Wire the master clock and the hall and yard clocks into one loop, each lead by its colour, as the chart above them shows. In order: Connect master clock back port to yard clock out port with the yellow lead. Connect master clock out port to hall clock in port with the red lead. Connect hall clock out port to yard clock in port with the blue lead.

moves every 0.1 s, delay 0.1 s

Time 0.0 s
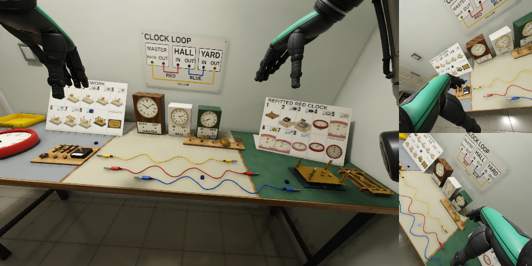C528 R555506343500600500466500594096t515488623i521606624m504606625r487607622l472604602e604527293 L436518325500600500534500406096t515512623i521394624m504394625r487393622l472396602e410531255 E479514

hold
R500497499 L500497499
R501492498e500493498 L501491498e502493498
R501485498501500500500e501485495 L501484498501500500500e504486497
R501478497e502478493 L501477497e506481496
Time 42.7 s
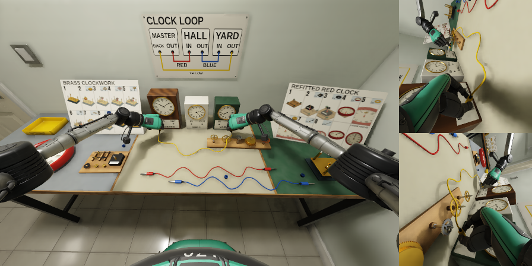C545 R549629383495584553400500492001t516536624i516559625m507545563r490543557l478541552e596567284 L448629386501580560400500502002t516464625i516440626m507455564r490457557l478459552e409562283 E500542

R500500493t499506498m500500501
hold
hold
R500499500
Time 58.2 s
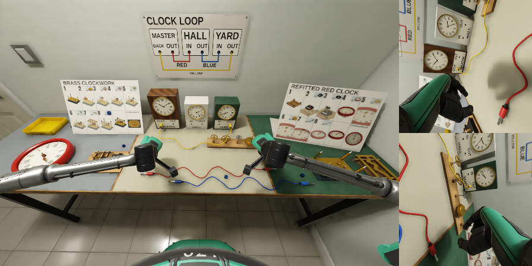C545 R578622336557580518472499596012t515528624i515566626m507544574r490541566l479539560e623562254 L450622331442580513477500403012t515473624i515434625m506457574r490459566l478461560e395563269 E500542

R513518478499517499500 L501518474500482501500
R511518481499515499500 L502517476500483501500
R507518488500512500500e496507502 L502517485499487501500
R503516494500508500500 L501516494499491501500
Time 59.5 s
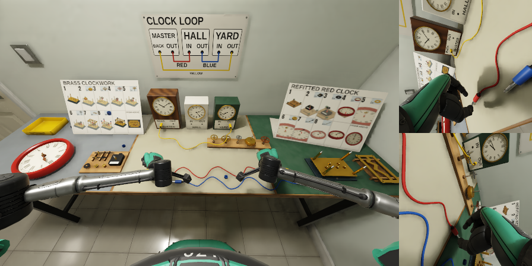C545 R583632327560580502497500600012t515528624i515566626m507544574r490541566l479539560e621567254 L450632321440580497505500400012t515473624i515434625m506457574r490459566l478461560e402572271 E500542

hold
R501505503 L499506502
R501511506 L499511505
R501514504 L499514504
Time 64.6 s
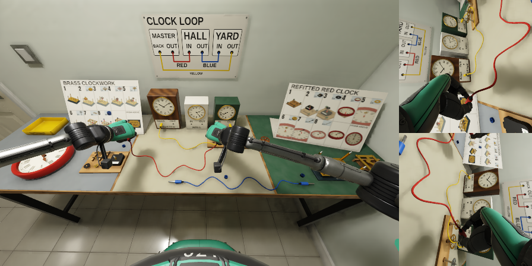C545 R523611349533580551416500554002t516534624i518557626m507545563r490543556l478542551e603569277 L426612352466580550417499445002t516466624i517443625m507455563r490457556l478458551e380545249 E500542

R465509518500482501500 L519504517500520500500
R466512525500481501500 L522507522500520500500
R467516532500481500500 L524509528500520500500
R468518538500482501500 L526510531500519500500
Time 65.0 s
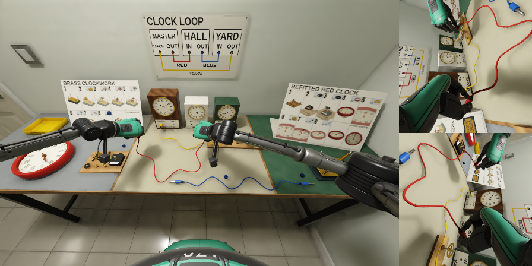C545 R508616358519580557405500530002t516534624i518557626m507545563r490543556l478542551e593568285 L435614360481580557404499471002t516466624i517443625m507455563r490457556l478458551e384547260 E500542

R471519539500483501500 L525510531500518500500e523515535
R475517537500486501500 L521511527500516499500
R482516532501490501500 L516512522501512499500
R489516527501493501500 L512514517501508500500
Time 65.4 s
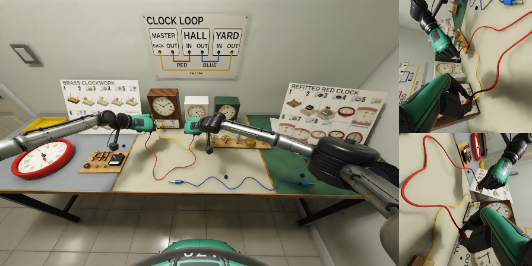C545 R495623373505580560400500509002t516534624i518557626m507545563r490543556l478542551e578565293 L445619372496580560400500494002t516466624i517443625m507455563r490457556l478458551e394554272 E500542

R494516522500495501500 L508512514500505500500t502487496i501511496r500500499
R496513518500496500500 L505509512500503500500t501492498i500507498l500500499
R498508510 L502506507t501493498i500505498l501500500
Rt503515495i501485494 Lr500500501
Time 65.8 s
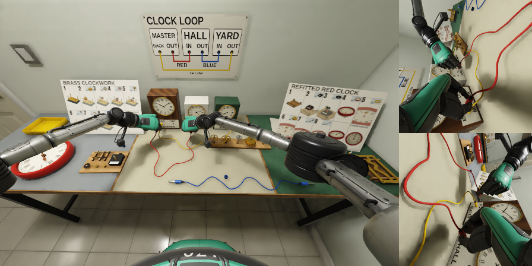C545 R492629382501580560400500501002t516534624i518557626m507545563r490543556l478542551e568566294 L448624378501580560400500501002t516466624i516442626m507455563r490457556l478458551e400559277 E500542

Rt503510497i500490496 L500499500m500500501l501501501
Rt502506499i499494498
hold
Rm500500501r500500501l501500501
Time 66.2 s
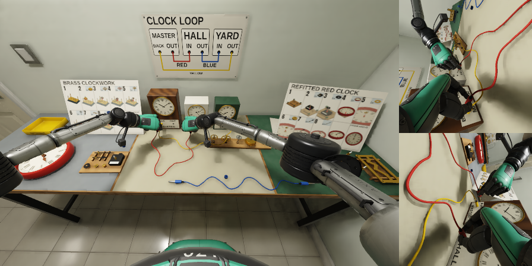C545 R492629383501580560400500501003t517533624i516558626m507545563r490543556l478542551e568566294 L448624379500580560400500501002t516466624i516442625m507455564r490457557l479459552e400559277 E500542

hold
hold
R500500502498497500500
R500500504496493500500
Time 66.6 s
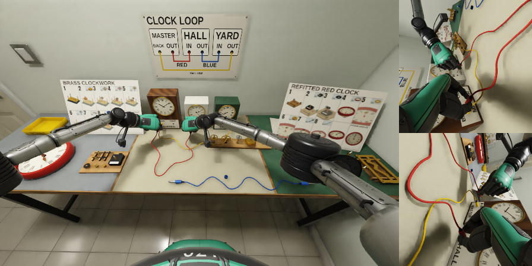C545 R492630383501580560400500501003t517533624i516558626m507545564r490543557l479542552e567566294 L448624379500580560400500501002t516466624i516442625m507455564r490457557l479459552e400559277 E500542

R500500506
R500500508
R500499510
R500500509
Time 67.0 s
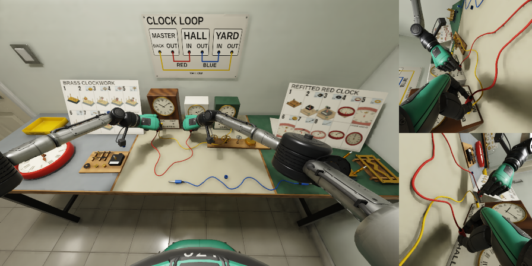C545 R492630386497582557400500495003t517533624i516558626m507545564r490543557l479542552e561566295 L448624379500580560400500501002t516466624i516442625m507455564r490457557l479459552e400559277 E500542

R499500506t499506498 L500499499500501500500
hold
hold
hold
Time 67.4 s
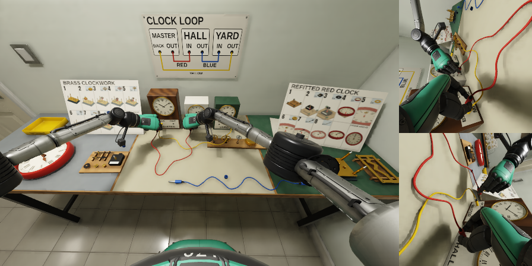C545 R492630388497582557400500495003t517533624i516558626m507545564r490543557l479542552e558566295 L448624378501580560400500502002t516466624i516442625m507455564r490457557l479459552e400559277 E500542

hold
R501499503
R501498507
R501498509
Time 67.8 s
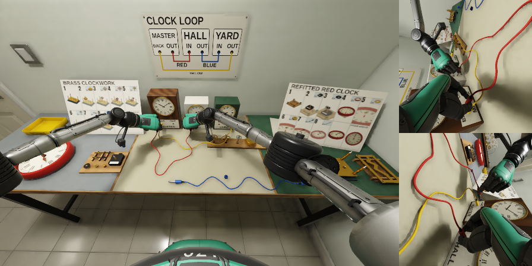C545 R492630389497582557400500495003t516533624i516558626m507545564r490543557l479542552e556566295 L448624378501580560400500502002t516466624i516442625m507455564r490457557l479459552e400559277 E500542

R501499509t500505498i501495498
R501499506500500500500t499501500i500498500
R500499501t499499500i500501500
Rt499498500i500501500
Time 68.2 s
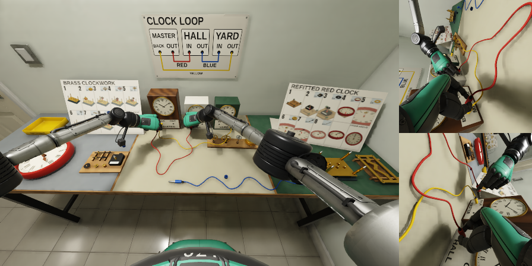C545 R492630391497582557400500495004t517533624i516559626m507545564r490543557l479542552e552564295 L448624379501580560400500502002t516466624i516442625m507455564r490457557l479459552e400559277 E500542

Rt499498500i500502500
Rt500497500i500503500
Rt500498500 L500500500
R500500499t499500500i499503500m500500502r500500502l500499502
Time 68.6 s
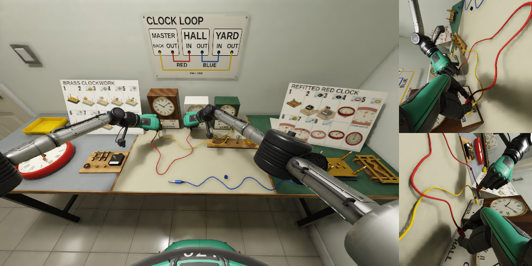C545 R492630391497582557400500495008t516530624i516561626m507545564r490543557l479542552e552564295 L448624378501580560400500502002t516466624i516442625m507455564r490457557l479459552e400559277 E500542

R500501494501501500500m500497504l500500503
R501503487501502500500m500499504r500497504l500499504
R501503482501502500500m500497505r500499503l500499503e533504499
R500502483501502501500t500502500i501495499m499500507r500498507l501498505e527500499
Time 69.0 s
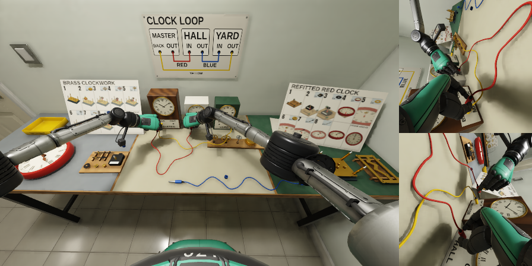C545 R493630388498581558400500497008t516531624i515563626m507543568r490541560l478541555e561566295 L448624379501580560400500502002t516466624i516442625m507455564r490457557l479459552e400559277 E500542

R500501489t499504500i501493499r500499505
R500502495
Rt499504500i500495500m500501501l500500501
Rt500504500i500496500
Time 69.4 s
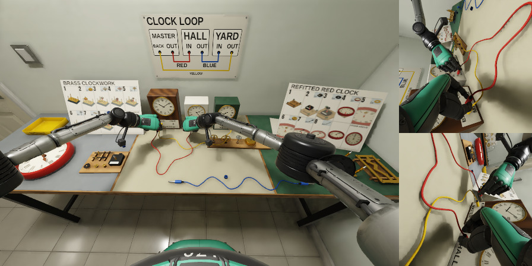C545 R492631384498581559400499498001t515534624i516557625m506543574r490540566l479539559e565567294 L448624379501580560400500502002t516466624i516442625m507455564r490457557l479459552e400559277 E500542

Rt500504500i500496500
Rt500504500i500495500
Rt500505500i500498500
R500499501t501505499i501495499 Lt500494498i501507498
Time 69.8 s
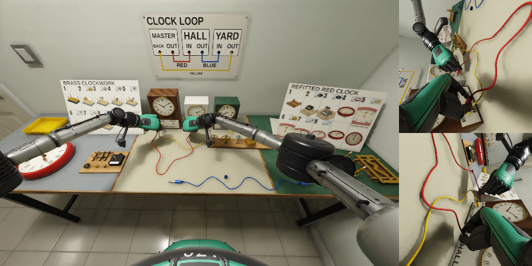C545 R492631384498581559400499498000t515537625i516554626m506543574r490540566l479539560e565567294 L448624379501580560400500502002t516466624i516442625m507455564r490457557l479459552e400559277 E500542

R501500505t501509498i502490497m500500497r500500497l500500498
R502500510t501510497l501500497
R502500513t500511497i501490497m500500497r500500497
R502500515t500513496i501489496m500500497r500500497l501501497
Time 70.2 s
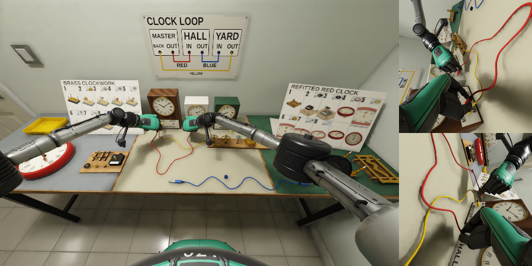C545 R492631386498581558400499498000t517538625i517552626m506543571r490540563l479539557e562567295 L448624379501580560400500502002t515466624i516442625m507455564r490457557l479459552e400559278 E500542

R502500516t499514495i501487495m500500497r500500497
R502499515t499514495i503486495m500500497l500500498
R502498514t499515494i503485494m500500497r500500497l500500498
R502498512t499516494m500500497l500500498
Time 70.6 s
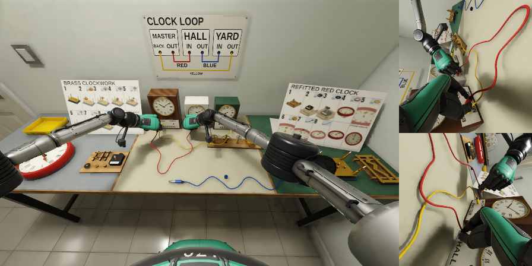C545 R492632390498581558400499498000t519540625i518551626m506544568r490540560l479540555e554566295 L448624379501580560400500502002t515466624i516442625m507455564r490457557l479459552e400559277 E500542

R502498509m500500497r500501497l500501498
Rm500500497l500501498
Rm500501498
hold
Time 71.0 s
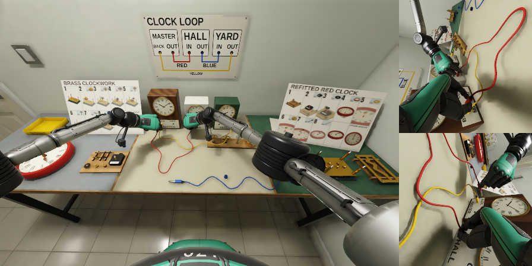C545 R492632392498581558400499498000t522540624i524550626m506544564r490541557l478541552e551565295 L448624379501580560400500502002t515466624i516442625m507455564r490457557l479459552e400559278 E500542

Rm500501499r500501499l500501499
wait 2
R502498501r499501499
R502498497
R502499495
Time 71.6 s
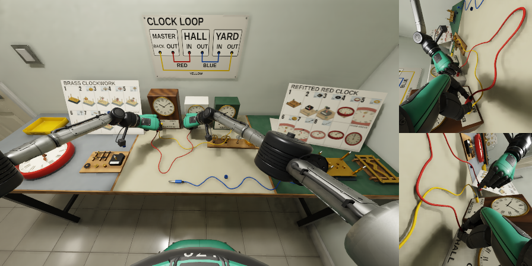C545 R493631390499581559400499498000t521541624i524550626m506545563r490542556l478542551e555566295 L448624379501580560400500502002t515466624i516442625m507455564r490457557l479459552e400559277 E500542

R501499495t496514495r500501500
Rt497507497i495492496m500500502r500500502l500499501 L503499500
R500497499t497495499i494504499m500499507r500499506l501498505 L506500500
Rt498487500i494513500m500500508r500497506 L510501500
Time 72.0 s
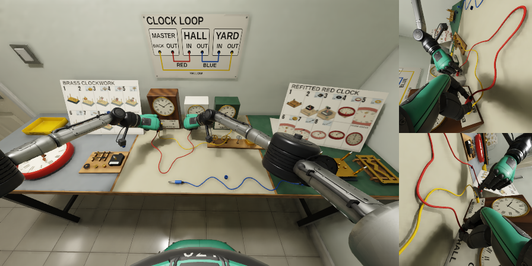C545 R493632389499581558400500498000t517540623i518553625m506544567r490541560l478540554e557567294 L450624379501580560400500502002t515466624i516442625m507455564r490457557l479459552e401559277 E500542

R499496500501500500500t498486501i496517501m500500506r500498507l501498507 L513501501
R500498499t498488501i496515500m500500505 L517502502
R500499498t499495501i498507500m500499504r500501503 L519503503
R500493497t500499500i499500499r500500502 L521504504
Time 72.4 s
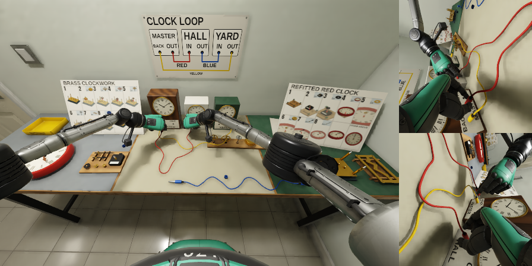C545 R493631389499581559400500499014t515527624i515568625m506544573r490540565l479539559e558566295 L456625380501580560400500502002t515466624i516442625m507455564r490457557l479459552e403560280 E500542

R501485494i500498500r500500501 L522504504e511500510
R513482488e538490502 L520504503e510499509
R526483483500501500500 L517503503
R534489480501502500500 L512504503
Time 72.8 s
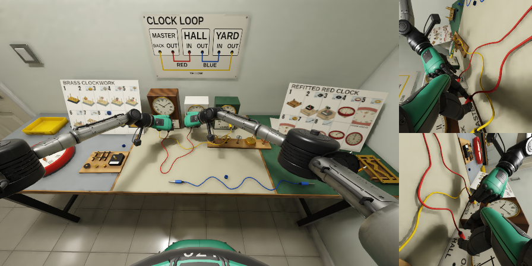C545 R498624385499580560400500499012t515528624i515566626m506543574r490540566l479539559e572563295 L464627381501580560400500502002t515466624i516442625m507455564r490457557l479459552e408560283 E500542

R533494480 L507505504
R526498484500501500500 L503505504
R518499489 L501504504
R509500494 L500503502
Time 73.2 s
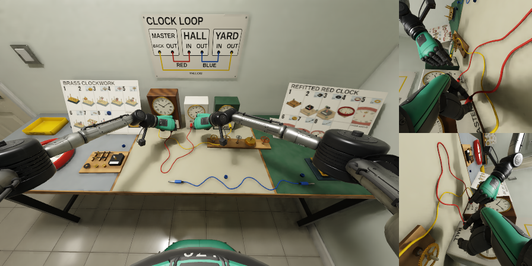C545 R509623378500580561400500501012t515528624i515566626m506543574r490540566l479539559e587561291 L466629383501580560400500502002t515466624i516442625m507455564r490457557l479459552e411562285 E500542

hold
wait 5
R500499500
hold
hold
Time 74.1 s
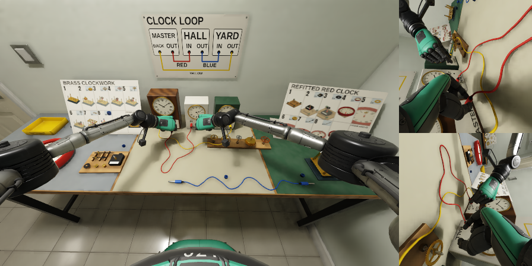C545 R510623378500580560400500501012t515528624i515566626m506543574r490540566l479539559e588561291 L466630383501580560400500502002t515466624i516442625m507455564r490457557l479459552e411562285 E500542

hold
L499500501498500500500
L498499503496500500500
L499499505
L500499506
